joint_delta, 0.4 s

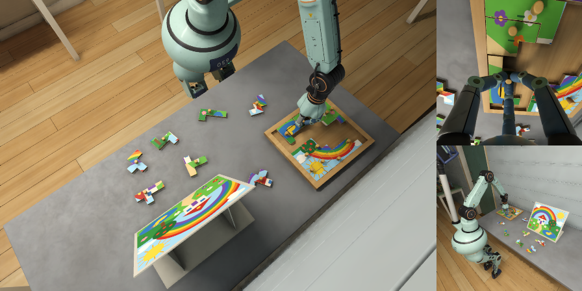R joints -4 37 105 -1 30 31, 467 36 40, 0 0 -100, 90 -44 0, 8, tips 0 -12 146, 9 5 147, -11 5 146. Torso joints 255. Base. Camera 679 -517 932, -34 25 -91, 63 78 -2

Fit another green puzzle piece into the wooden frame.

R500500504500496500492t500504498i493496496m507496496 B500500500
